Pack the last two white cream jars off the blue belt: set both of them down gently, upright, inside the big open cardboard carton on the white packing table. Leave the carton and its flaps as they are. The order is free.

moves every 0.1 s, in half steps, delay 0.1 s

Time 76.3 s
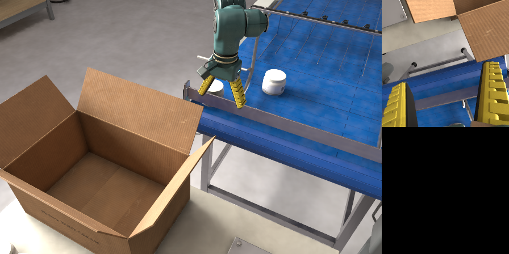C543 R524647439500600500414500551092e534610510

hold
R500500504
R501500509
R500500521
R500500532
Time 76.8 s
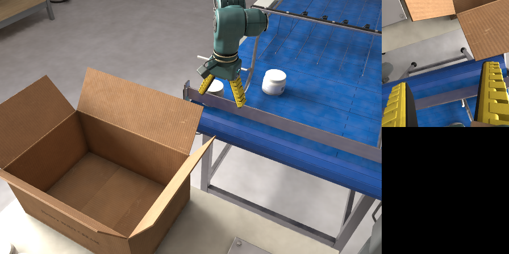C543 R524647441500600500414500551092e534611512

R502504543
R502506550
R502506559
R501504569
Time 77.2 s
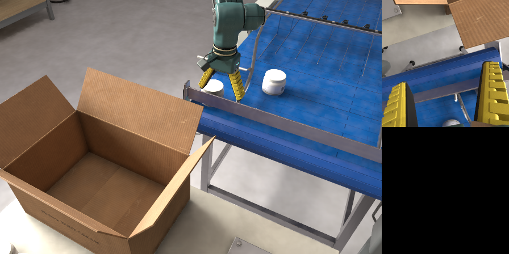C543 R525648452500600500414500550092e534615522

R501504573
R501504576
R500502579
R501502581
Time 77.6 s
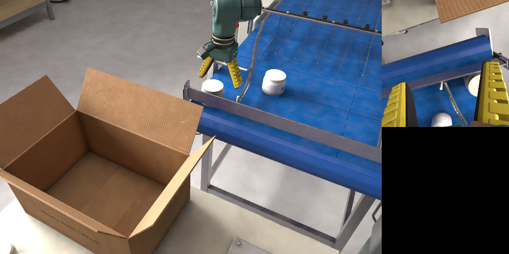C543 R525648469500600499414500551092e533615539

R501502581
R500502579
R499502577
R497502574
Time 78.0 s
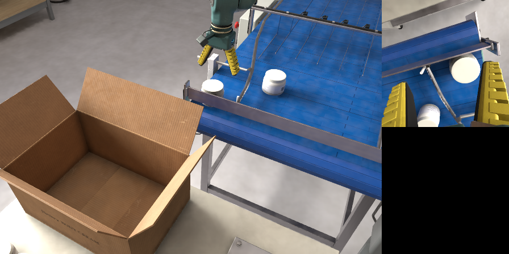C543 R525649486500600499414500551092e531615557

R496510565
R498520552
R500528535
R498534517
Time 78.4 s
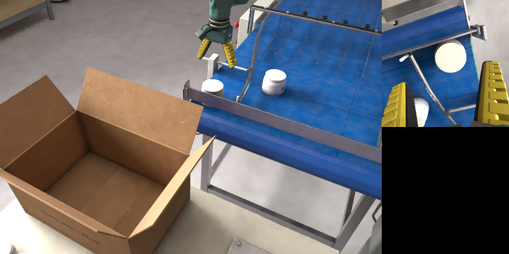C543 R524652498500600500414500550092e529614570

R499532505
R501522502
R502512499
hold
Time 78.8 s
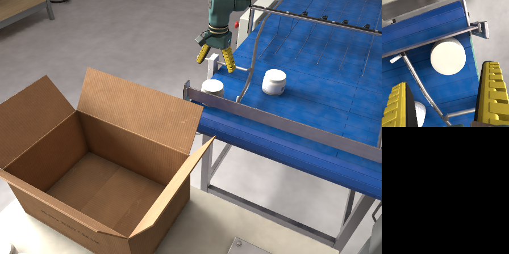C543 R524658498500600500414500551092e528614572

Re498470508
R500500500
hold
hold
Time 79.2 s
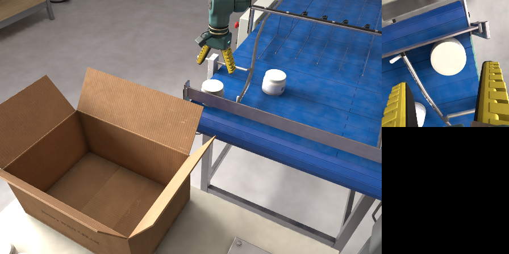C543 R524658498500600500414500551092e528613572

R499506503
R498514504500502500500
R496524505500504500500
R495536503500506500500
R495546503500508500500
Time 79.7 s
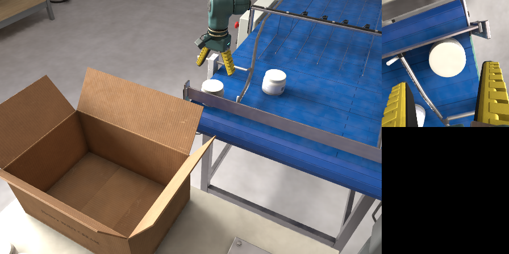C543 R524662499500600500415500552092e528614573

R494550501498510501500
R496548500498510501500
R497548502500508500500
R498540501500506500500
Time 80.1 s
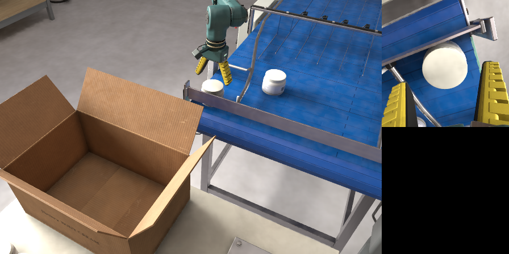C543 R523672499500600500419500558092e529615574

R502528499498504501500
R503516498
hold
hold
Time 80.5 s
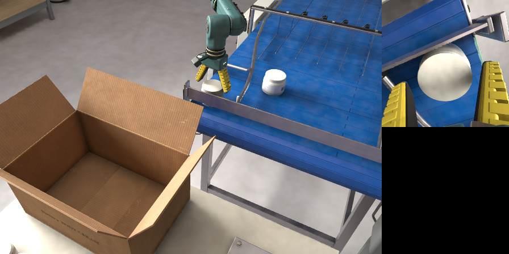C543 R523678499499600500420500560092e528615574

R500500500
R500504500
R500506500499502498500
R501510502
R501512502502500499500
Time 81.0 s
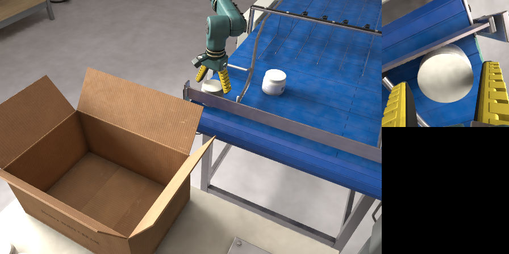C543 R523679499500600499421501561092e528615574

R503510501
R502506499
hold
R500502500
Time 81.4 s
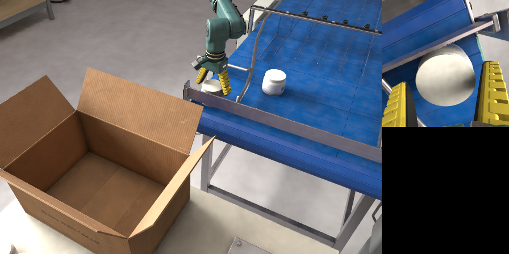C543 R523681499500600500420500561092e528616574

hold
hold
R500500500500500500460
R500500500500500500460
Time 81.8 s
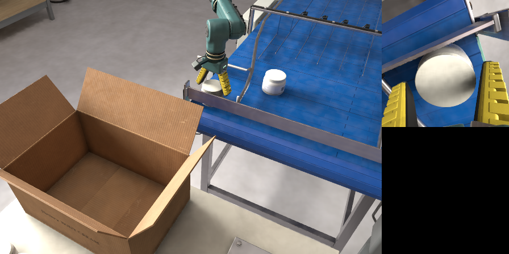C543 R523681499500600500420500561088e528616574

R500500500500500500460
R502500499500500500460
R502498499500500500490
R499498498500500500490
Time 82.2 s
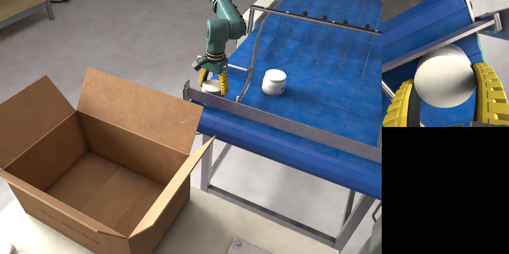C543 R524681499500600500420500561074e528616574

R499498498500500500490
hold
hold
hold
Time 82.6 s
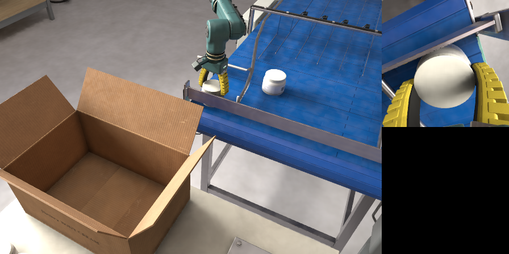C543 R523681499500600500420500561074e528616573

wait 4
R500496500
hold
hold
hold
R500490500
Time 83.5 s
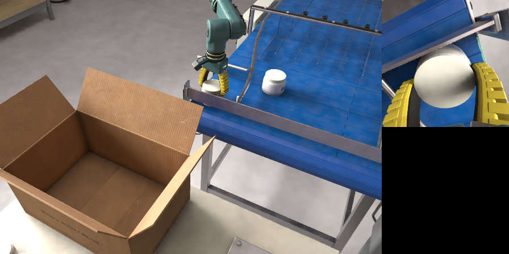C543 R523681499500600500420500561074e528616573

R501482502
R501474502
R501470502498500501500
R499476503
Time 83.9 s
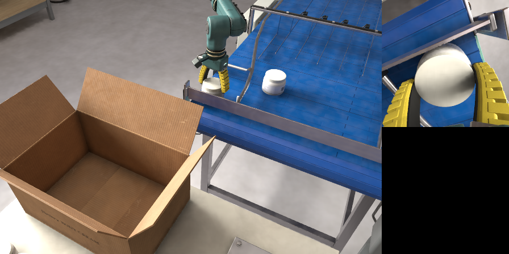C543 R524677500500600500420500561079e528615575

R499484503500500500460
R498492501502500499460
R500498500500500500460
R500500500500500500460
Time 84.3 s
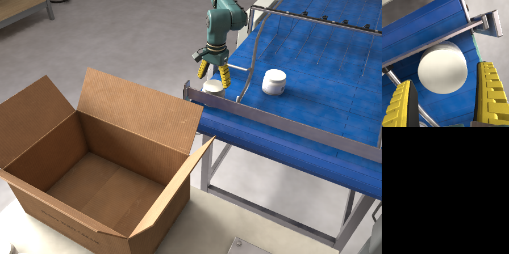C543 R523674500500600500420500561084e528615575

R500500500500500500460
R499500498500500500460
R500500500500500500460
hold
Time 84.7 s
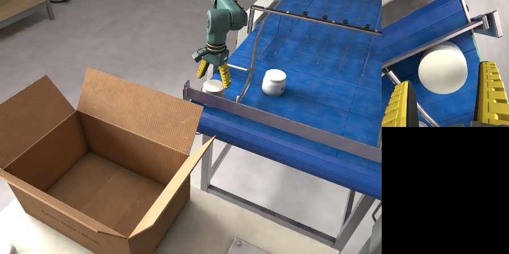C543 R523674500500600499420500561083e528615575

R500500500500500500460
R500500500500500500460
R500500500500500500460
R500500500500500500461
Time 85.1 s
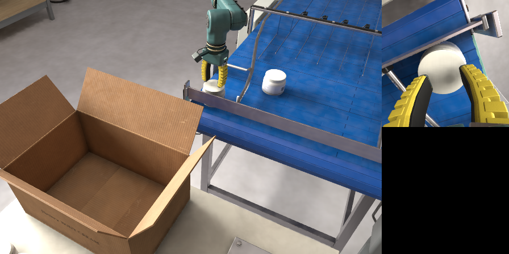C543 R523674500500600499420500561032e528615575

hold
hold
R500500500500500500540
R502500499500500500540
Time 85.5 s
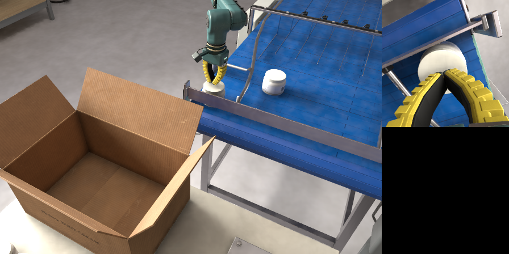C543 R523674500500600499420500561000e528615575

R501500497500500500540
R501500497500500500540
R501498497500500500540
R502498499502500499540
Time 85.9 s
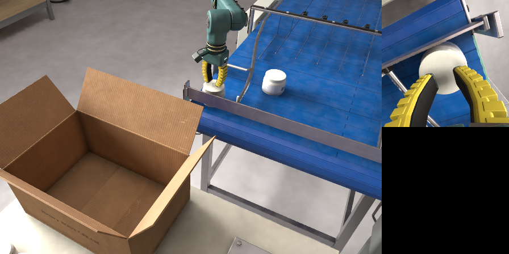C543 R524674499500600499420500561042e528615574

R502500499502500499540
R501500497500500500529
hold
hold
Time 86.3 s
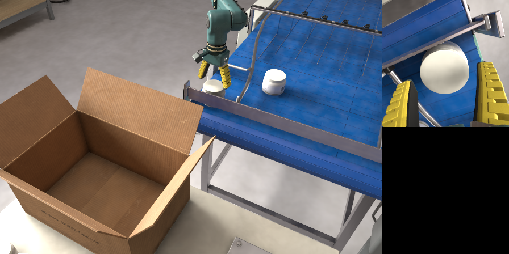C543 R524673499500600500420500561092e528615574

hold
hold
R501502502
R501504502
R500506500
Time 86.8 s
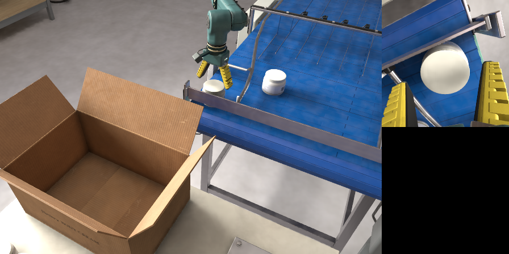C543 R524674499500600500420500561092e528615574

R500508500
R500512500
R500514500
R500512500
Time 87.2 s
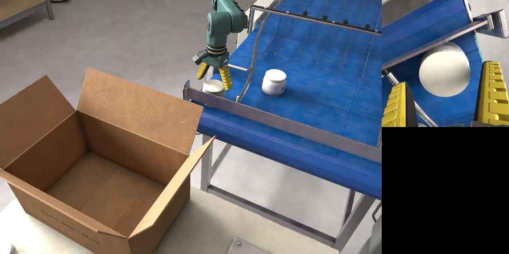C543 R524676499500600500420500561092e528615574

R500510500
R502510499
R502510499
R500512500501500502500
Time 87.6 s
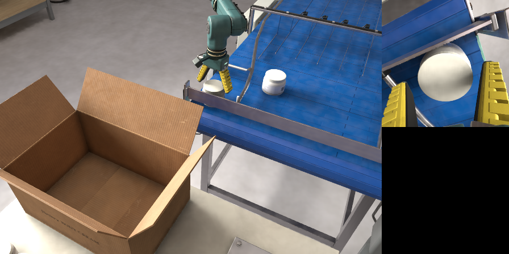C543 R524678499500600500420500561092e528616574

R500512500
R500510500
R501510502
R501512502
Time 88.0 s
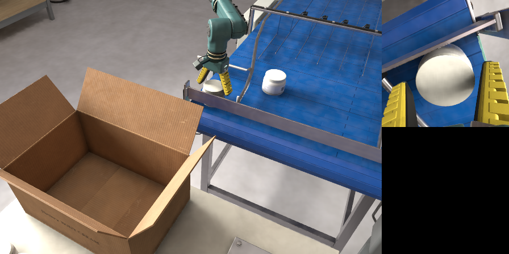C543 R524681499500600500420499561092e528616573

R500512500
R500512500
R500510500
R500510500
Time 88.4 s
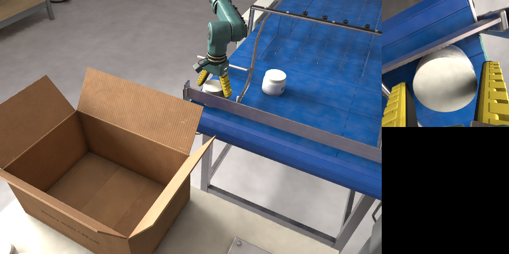C543 R524684499500600500420499561092e528616573

R500510500
R501512502
R501512502
R500512500
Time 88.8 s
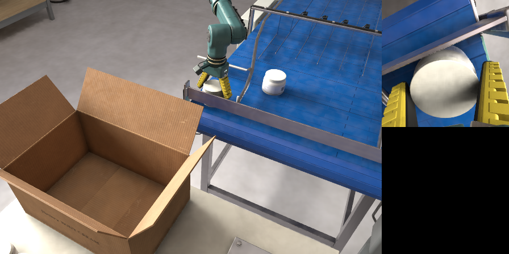C543 R524686499499600501420499561092e528617573

R500510500
R500510500
R500512500
hold
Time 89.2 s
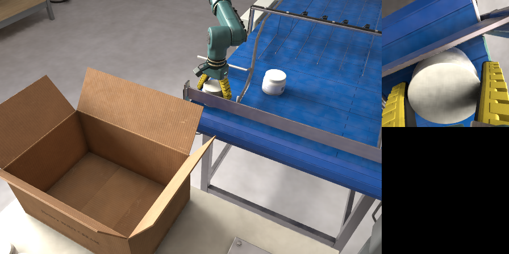C543 R524688499499600500420499561092e528617573

R500498500
hold
hold
hold
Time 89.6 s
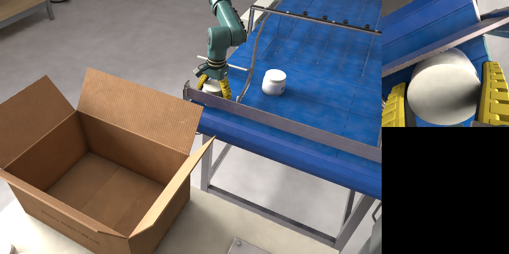C543 R524688499499600500420499561092e528617573

R500498500
hold
R500498500500500500490
R500498500500500500490
R500498500500500500490
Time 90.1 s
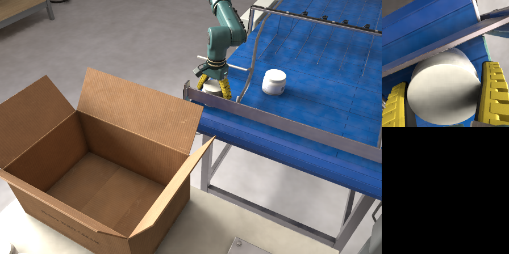C543 R524688499499600501420499561088e528617573

R500498500500500500490
R500498500500500500490
R500498500500500500490
R499498498500500500490
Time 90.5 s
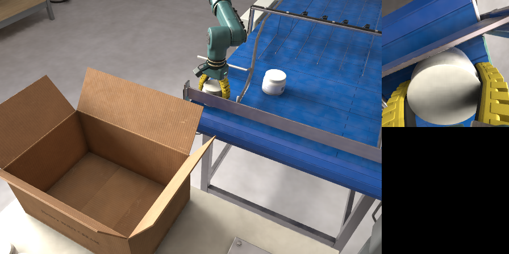C543 R524688499500600501420499561080e528617573

hold
hold
hold
R502496499
R502492499
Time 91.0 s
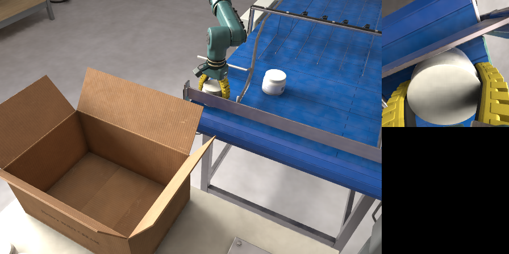C543 R524688499500600501420499561080e528617572

R500490500
R498488501
R500486500
R502486499497500499500
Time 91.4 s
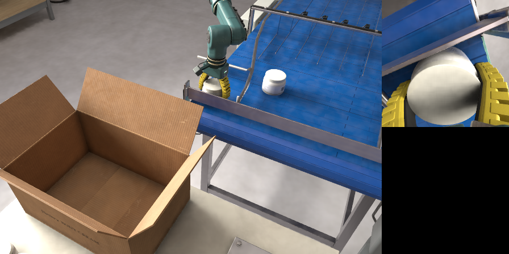C543 R524685499500600501420499561080e528617573

R500488500
R499492503
hold
hold
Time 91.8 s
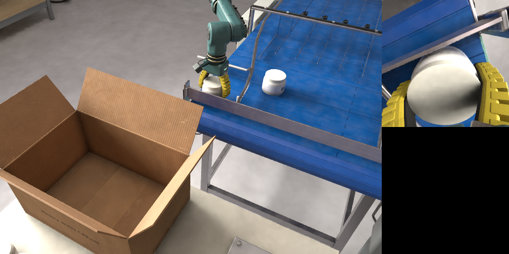C543 R524683499500600499420500561080e528616574

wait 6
R500500500
hold
hold
hold
R501494497
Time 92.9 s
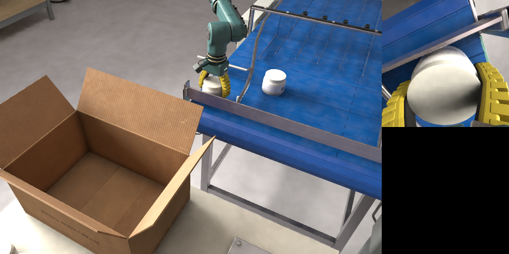C543 R524684499500600500420500561080e528616574

R501486497
R499476498500498500500
R500470500
R500462500500498500500
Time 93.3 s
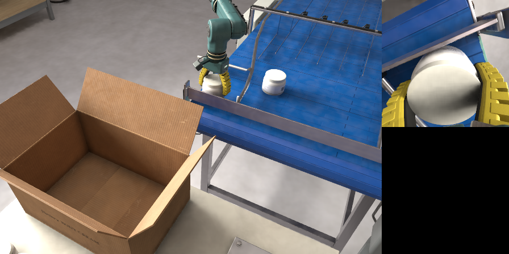C543 R524679499500600499420500560080e528616574

R500456500
R500448500502496499500
R500444500
R499438503501496502500
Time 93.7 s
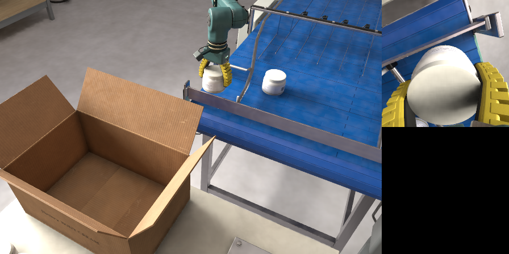C543 R524669499500600500419501558080e528614574

R496436505501496502500
R490434506502496499500
R483436507502496499500
R477442511500496500500
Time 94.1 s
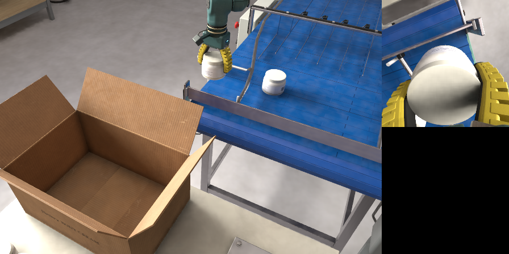C543 R522654501500600500417500555080e529612574

R470452520500496500500
R465462523501496502500
R464468521501496502500
R463470520500496500500
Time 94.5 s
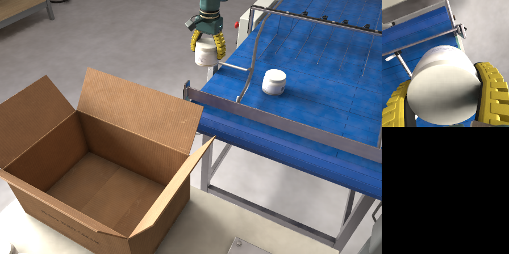C543 R515646505500600500415500553080e532611575

R464472521
R469476518501498502500
R478482513
R484486509501498502500
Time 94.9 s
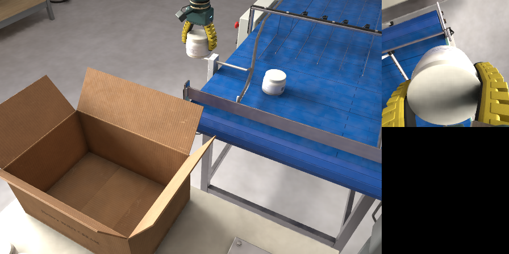C543 R508641509500600500414500551080e535607575

R490492506
R495496503
hold
hold
hold
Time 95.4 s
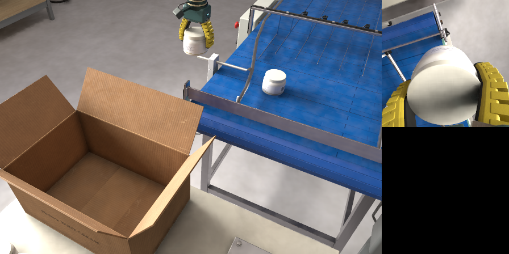C543 R507640510500600500414500551080e535606575

B504500500
B512500500
B521501500
Re502488499 B530501500
B538501500
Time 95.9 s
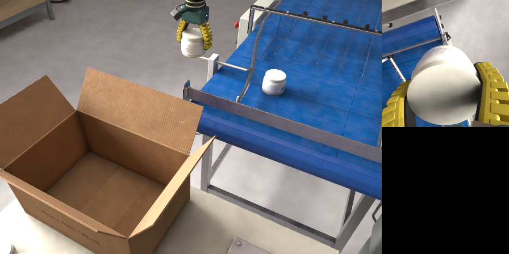C543 R504640504500600500414500551080e531606568

B545501501
B551501501
B557502500
B561502500
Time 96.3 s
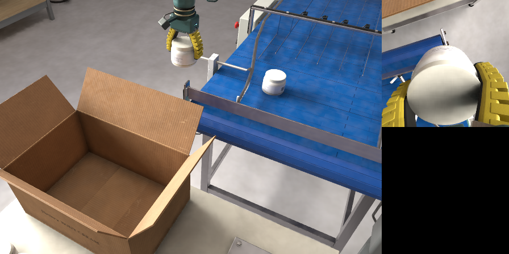C543 R494640486500600500414500550080e521605549

B565502501
B568502501
B569502500
B569502500
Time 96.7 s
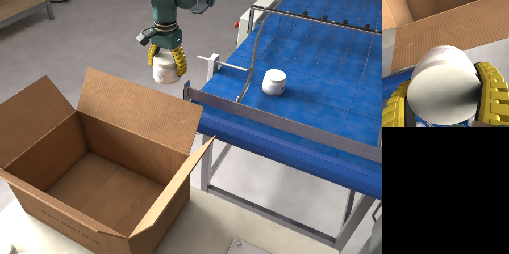C543 R480640461500600500414500550080e507605523

B569502501
B568501501
B564501500
B560502500
